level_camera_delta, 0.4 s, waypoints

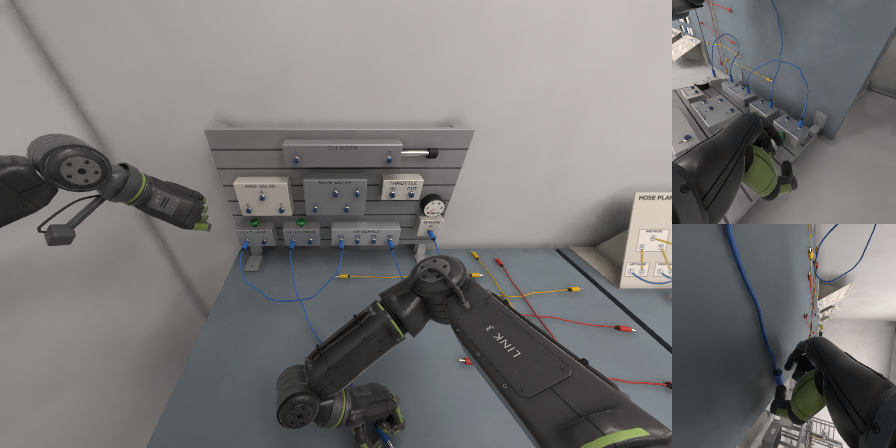R 101 585 93, 46 71 -53, 76 -1 65, 13, tips 17 27 106, 17 67 108, 6 44 74, -10 40 66, -22 39 59. L -336 301 421, -30 61 73, -87 -50 6, 13, tips 17 -27 107, 17 -67 108, 6 -43 74, -10 -41 66, -21 -39 60. Base. Head 0 37. Camera 1444, 0 61 80, 100 0 0

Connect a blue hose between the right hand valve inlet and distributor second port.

R498506502499500501501t500500500i500500500m500500500l500500500 L500500500500500500501t500500500i499500500m500500500r500500500l500500500 B500500500
